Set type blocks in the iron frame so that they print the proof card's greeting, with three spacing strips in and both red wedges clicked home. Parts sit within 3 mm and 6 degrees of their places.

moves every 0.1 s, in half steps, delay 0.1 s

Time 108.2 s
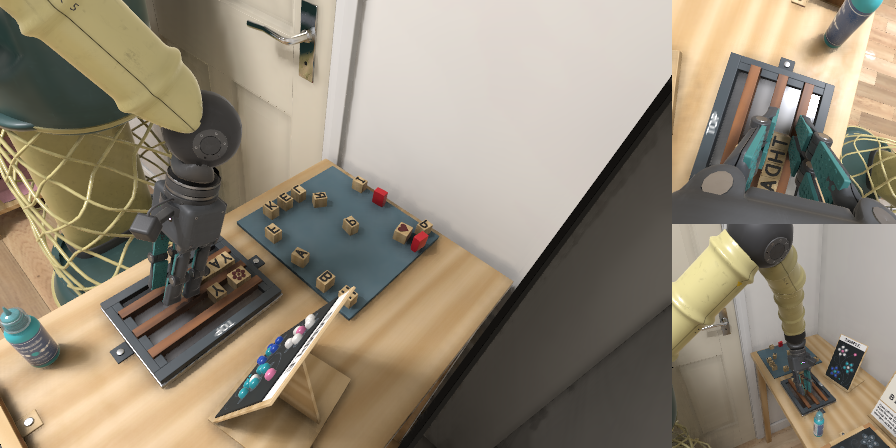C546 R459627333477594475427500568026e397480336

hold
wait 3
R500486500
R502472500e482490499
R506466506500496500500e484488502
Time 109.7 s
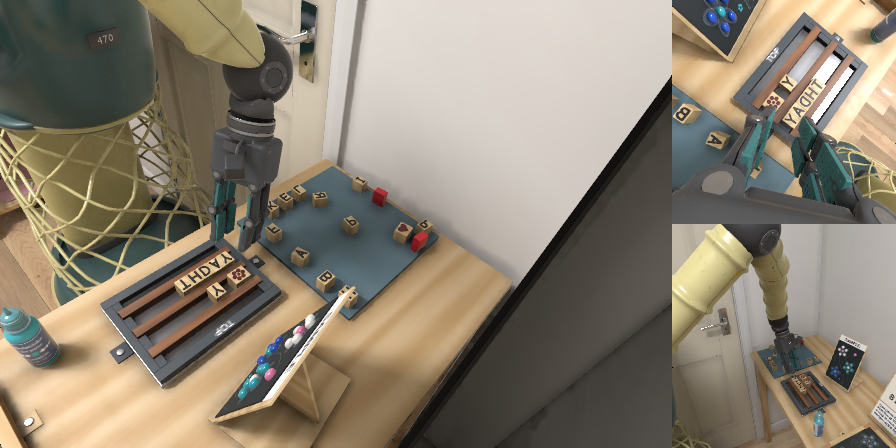C546 R481619354489594467405499532033e408477347

R591500593500448498500e557516540
R586506586500450498500e555522536
R576514580502456500500e551524529
R560516562502464500500e543524523
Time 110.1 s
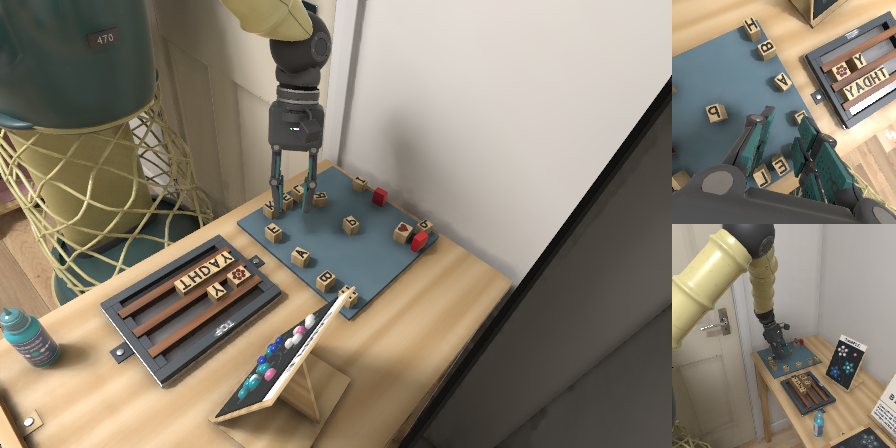C546 R500619374502594465400499493033e421481356

R545516545500474498500e532520517
R527510525500484498500e518514509
R514506512502492498500
hold
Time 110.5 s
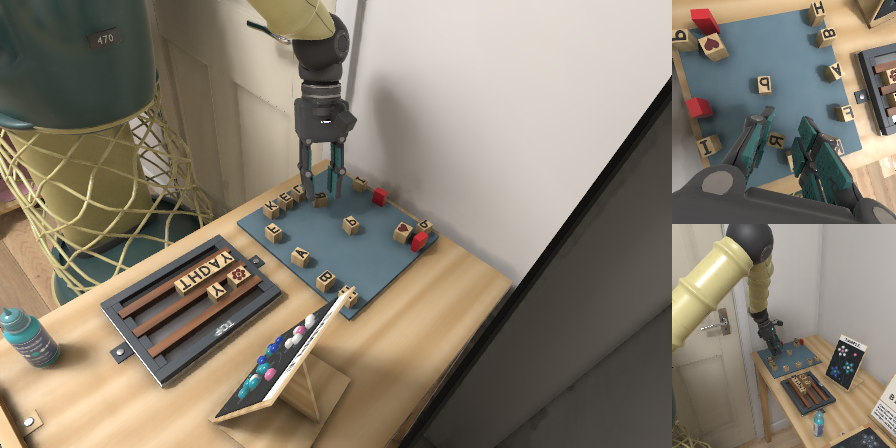C546 R510622385508594466404499473033e429486360

hold
hold
R500500500
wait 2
R498504500
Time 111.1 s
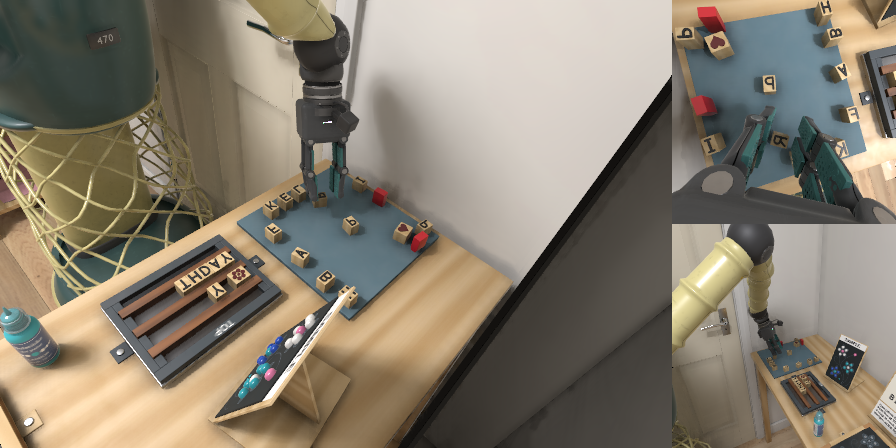C546 R511623385510594467404500472033e429486360

R498508500
R498514500
R500518502
R500514502
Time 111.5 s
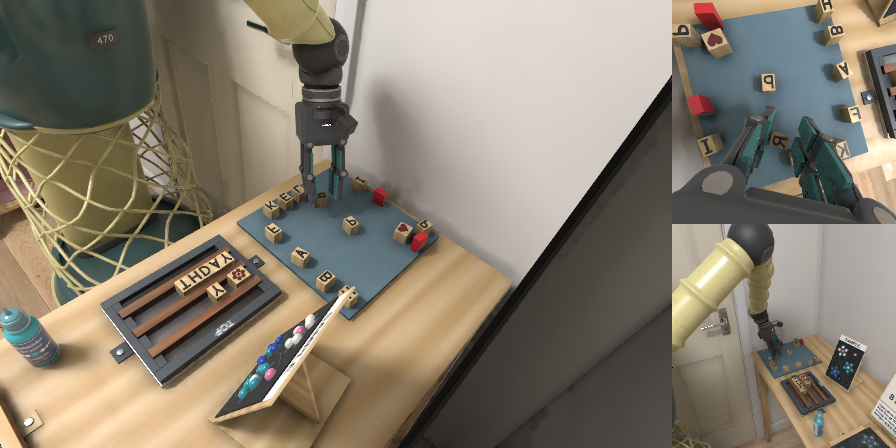C546 R510624385510594467404500472033e430487360

R500508500
hold
hold
R500500502500500500483
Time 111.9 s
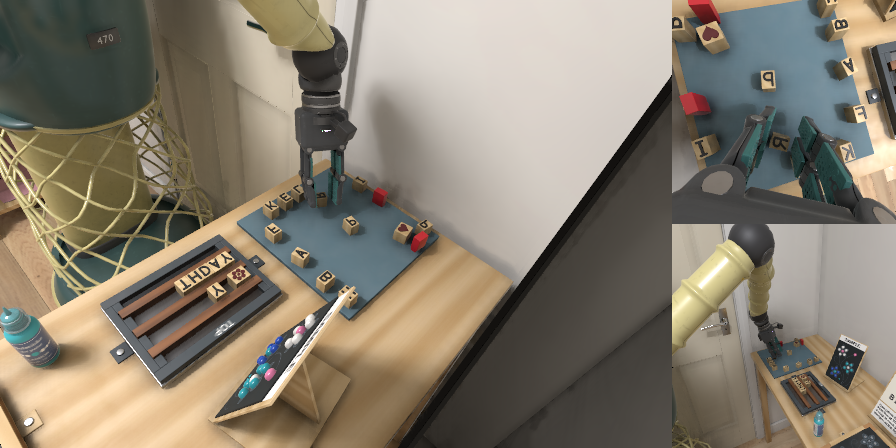C546 R510626385510594467404500472033e431488361

hold
hold
hold
hold
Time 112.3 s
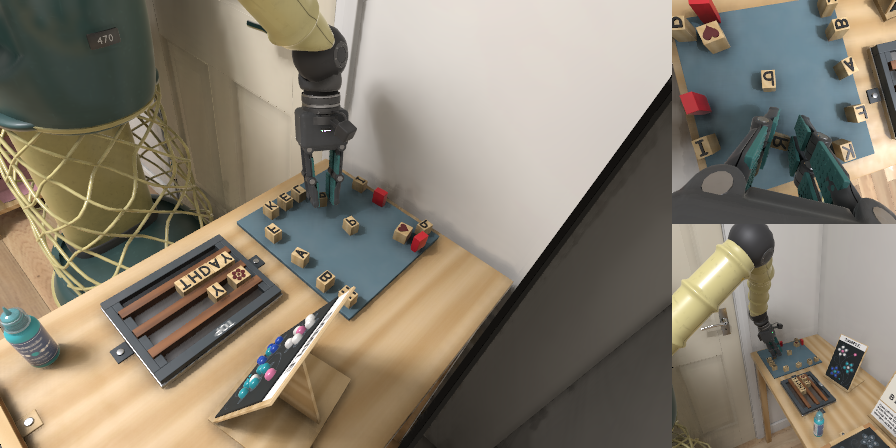C546 R510626386510594467404500472023e431488361

R500498500500500500492
hold
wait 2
R500472500
R498448498e474474495
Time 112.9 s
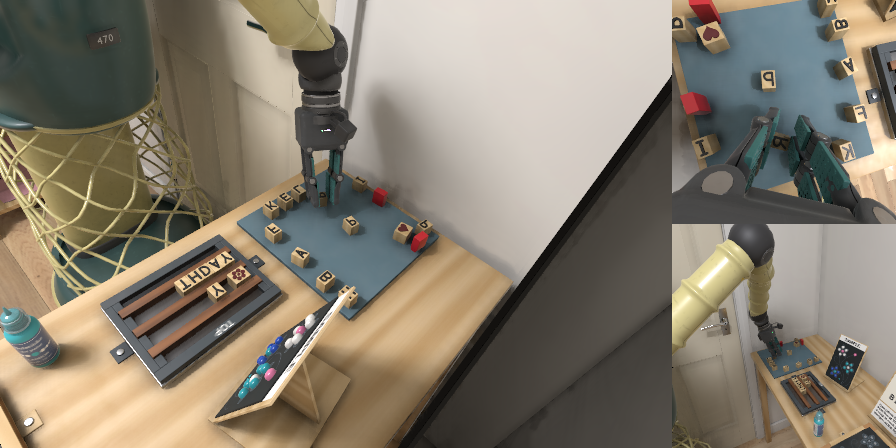C546 R510626385510594467404500472023e431488361

R492446494500502500500e470474491
R482466485500508500500e472480489
R465480463500520496500e464478483
R442486440500532494500e451472475
